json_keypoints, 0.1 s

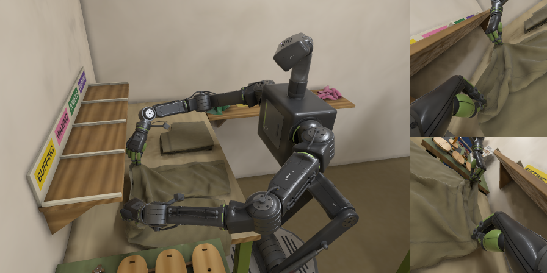R 639 -164 77, 17 10 -98, 40 90 16, 0, tips 18 61 116, 25 49 123, 5 43 121, -10 43 56, -22 42 51. L 647 167 73, 18 -25 -95, -54 78 -31, 0, tips 14 -42 124, 24 -47 125, 6 -48 125, -10 -43 56, -22 -42 51. Base. Camera 563 908 844, -18 -84 -52, -98 21 1
{"right": {"points": [618.6, -176.5, 194.5, 635.2, -173.4, 75.2, 643.3, -155.4, 78.5], "thumb": [18.3, 61.1, 115.9], "index": [25.0, 48.6, 123.2], "middle": [5.3, 43.5, 120.9], "ring": [-10.0, 43.2, 55.9], "little": [-21.9, 41.8, 51.1]}, "left": {"points": [625.5, 197.5, 187.4, 641.3, 175.3, 70.1, 652.1, 159.6, 76.2], "thumb": [14.3, -42.2, 124.3], "index": [24.3, -47.4, 124.8], "middle": [5.9, -48.4, 125.1], "ring": [-10.0, -43.3, 55.8], "little": [-22.1, -41.9, 50.7]}, "base": [0.0, 0.0, 0.000]}

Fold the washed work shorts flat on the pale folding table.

{"right": {"points": [621.3, -190.2, 194.8, 640.1, -187.0, 75.9, 648.1, -169.0, 79.4], "thumb": [19.6, 75.0, 105.9], "index": [19.4, 36.2, 117.0], "middle": [4.3, 34.6, 114.9], "ring": [-10.1, 43.4, 55.8], "little": [-21.6, 41.9, 51.2]}, "left": {"points": [625.7, 197.5, 191.0, 641.5, 175.1, 73.8, 652.3, 159.5, 79.9], "thumb": [20.6, -81.4, 101.5], "index": [16.1, -28.2, 115.0], "middle": [4.0, -30.1, 113.2], "ring": [-10.2, -43.5, 55.7], "little": [-21.4, -41.2, 51.1]}}
